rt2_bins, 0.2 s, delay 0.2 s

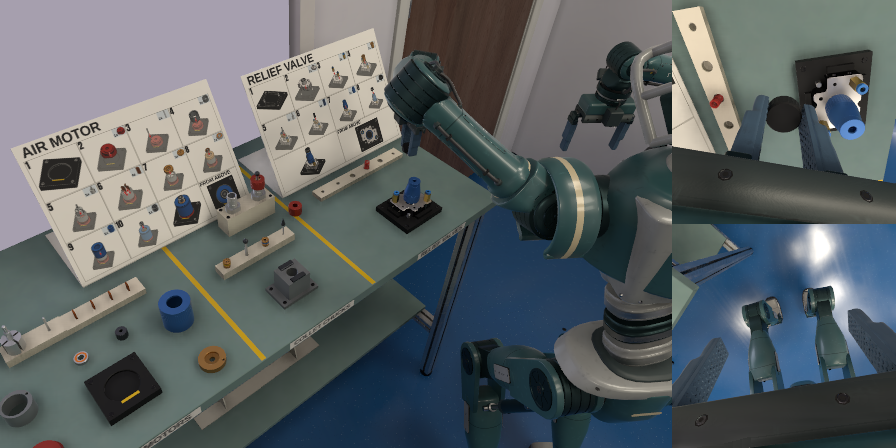R 352 -26 182, 0 0 -100, 0 -100 0, 110. L 428 375 132, 0 0 -100, -97 -24 0, 29. Base. Camera -625 709 920, 71 -12 -70, -11 -99 5

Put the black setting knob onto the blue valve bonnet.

0 128 128 128 128 128 128 0 110 128 131 128 128 146 202 128 128 128
